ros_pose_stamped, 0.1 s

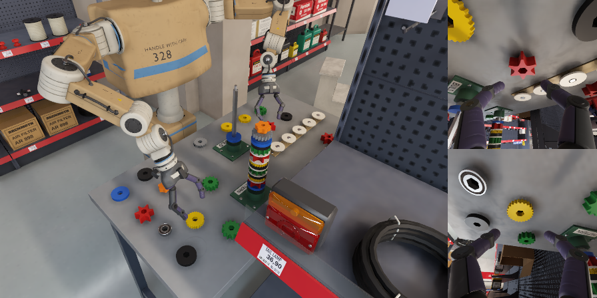R 542 -317 72, 48 13 -87, -26 97 0, 74, tips 0 -46 146, 0 45 147. L 409 236 64, 39 -30 -87, 61 79 0, 60, tips 0 39 146, 0 -38 147. Base. Camera 987 -646 754, -53 55 -65, 71 70 1
right_pose: {position: {x: 0.5420, y: -0.3169, z: 0.0722}, orientation: {x: -0.125, y: 0.959, z: 0.033, w: 0.254}}
right_gripper: {position: 0.0741}
right_thumb: {thumb_x: 0.0000, thumb_y: -0.0458, thumb_z: 0.1458}
right_index: {index_x: 0.0000, index_y: 0.0449, index_z: 0.1465}
left_pose: {position: {x: 0.4092, y: 0.2358, z: 0.0637}, orientation: {x: 0.312, y: 0.915, z: -0.083, w: 0.243}}
left_gripper: {position: 0.0604}
left_thumb: {thumb_x: 0.0000, thumb_y: 0.0389, thumb_z: 0.1463}
left_index: {index_x: 0.0000, index_y: -0.0381, index_z: 0.1470}
base: {forward: 0.0000, left: 0.0000, turn_left: 0.000}

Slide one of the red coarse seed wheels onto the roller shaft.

right_pose: {position: {x: 0.5470, y: -0.3251, z: 0.0599}, orientation: {x: -0.124, y: 0.958, z: 0.032, w: 0.256}}
right_gripper: {position: 0.0739}
right_thumb: {thumb_x: 0.0000, thumb_y: -0.0459, thumb_z: 0.1458}
left_pose: {position: {x: 0.4091, y: 0.2360, z: 0.0636}, orientation: {x: 0.312, y: 0.915, z: -0.084, w: 0.243}}
left_gripper: {position: 0.0605}
left_thumb: {thumb_x: 0.0000, thumb_y: 0.0391, thumb_z: 0.1464}
left_index: {index_x: 0.0000, index_y: -0.0384, index_z: 0.1471}
